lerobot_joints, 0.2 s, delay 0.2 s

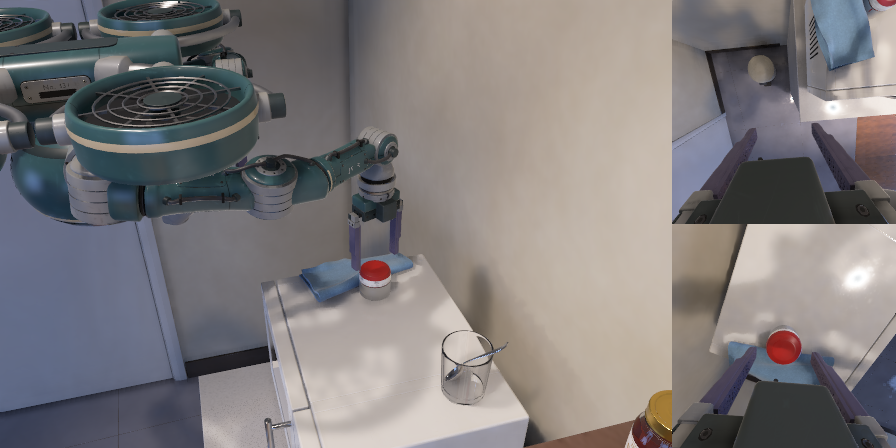R joints 82 10 -79 43 78 -91 102, 458 -120 90, -1 0 -100, -94 -34 1, 80. L joints 88 35 -75 129 97 -102 95, 240 98 170, 0 0 -100, 0 -100 0, 80. Torso joints 910. Camera 171 -1022 761, 19 82 -53, 97 -25 -3
{"right_j1.pos": 81.9, "right_j2.pos": 9.9, "right_j3.pos": -78.9, "right_j4.pos": 42.7, "right_j5.pos": 77.6, "right_j6.pos": -90.9, "right_j7.pos": 102.1, "right_grip.pos": 100, "left_j1.pos": 87.7, "left_j2.pos": 34.7, "left_j3.pos": -74.8, "left_j4.pos": 128.7, "left_j5.pos": 97.3, "left_j6.pos": -102.0, "left_j7.pos": 94.6, "left_grip.pos": 100, "t1.pos": 910.2}

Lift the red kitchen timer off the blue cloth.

{"right_j1.pos": 80.4, "right_j2.pos": 10.2, "right_j3.pos": -79.3, "right_j4.pos": 43.2, "right_j5.pos": 76.9, "right_j6.pos": -89.4, "right_j7.pos": 102.1, "right_grip.pos": 100, "left_j1.pos": 87.7, "left_j2.pos": 34.7, "left_j3.pos": -74.8, "left_j4.pos": 128.7, "left_j5.pos": 97.3, "left_j6.pos": -102.0, "left_j7.pos": 94.6, "left_grip.pos": 100, "t1.pos": 910.1}
